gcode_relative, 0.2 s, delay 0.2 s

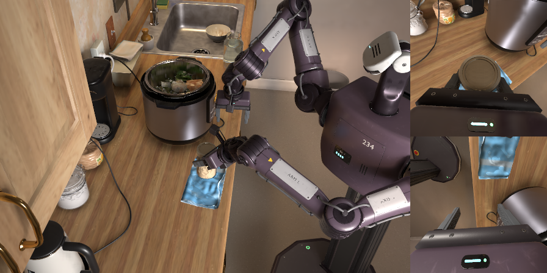R 252 -425 1094, -10 -11 -99, 74 -68 0, 88. L 426 -358 1056, 11 -73 -67, -99 -15 0, 68. Camera 1033 453 2079, -44 -59 -67, -80 60 0

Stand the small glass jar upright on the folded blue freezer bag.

T1 G91 G1 X0.4 Y0.3 Z0.0
T2 G91 G1 X-2.0 Y-1.6 Z-18.7 A0.1 B0.0 C-0.2 S54.3
